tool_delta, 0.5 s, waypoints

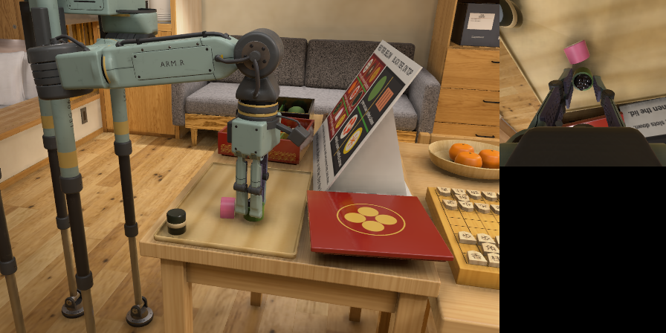R 17 335 693, 0 100 0, 41 0 91, 35. Base. Camera 1133, 1 37 93, 100 -2 0

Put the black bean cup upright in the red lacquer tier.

R503507445500500491497 B500500500
